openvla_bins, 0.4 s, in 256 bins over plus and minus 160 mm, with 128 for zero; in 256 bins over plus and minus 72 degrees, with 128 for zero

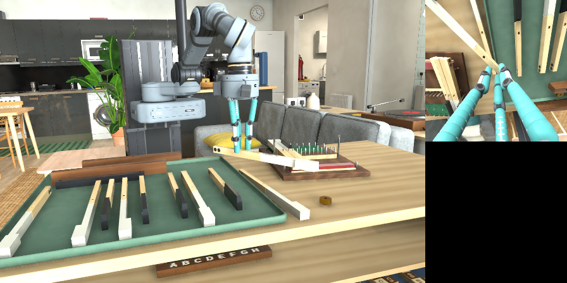R 79 15 877, 4 98 21, -68 18 -71, 20. Base. Camera 303, -4 -98 -21

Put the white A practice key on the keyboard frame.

135 119 135 128 99 122 21 128 128 128
